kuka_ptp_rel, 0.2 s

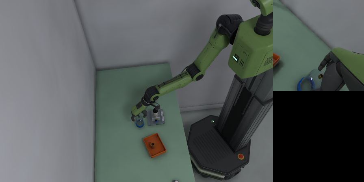R joints 20 4 69 -52 7, 601 -202 80, 0 0 -100, 99 -12 0, 36, tips 16 12 124, 15 82 125, 7 43 74, -10 40 66. Torso joints 854. Camera 883 552 1478, -21 -55 -81, -89 45 -7

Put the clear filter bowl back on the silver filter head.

GRIP(31.0)
SET_thumb({thumb_x 0.0, thumb_y 1.1, thumb_z 0.0})
SET_index({index_x 0.0, index_y -3.4, index_z 0.0})
